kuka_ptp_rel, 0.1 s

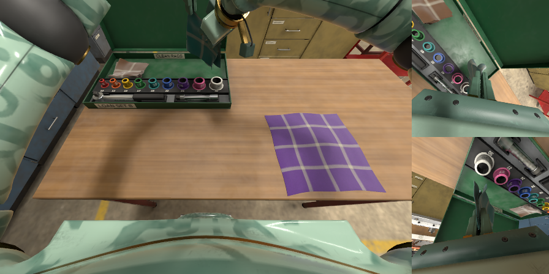R joints 112 23 -85 97 91 -89 58, 629 -23 172, 61 21 -77, -62 73 -28, 4. L joints 109 2 -60 58 101 -129 -45, 679 40 236, 45 3 -89, 61 -74 28, 4. Torso joints 219. Base. Head 0 60. Camera 186 0 385, 50 0 -87, 0 -100 0

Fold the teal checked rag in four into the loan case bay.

R: PTP_REL {A1 -0.11, A2 -0.72, A3 0.19, A4 -2.56, A5 1.17, A6 -0.38, A7 -5.42}
R: GRIP(0.0)
L: PTP_REL {A1 -0.80, A2 0.88, A3 0.56, A4 0.33, A5 -0.65, A6 1.76, A7 1.69}
L: GRIP(0.0)
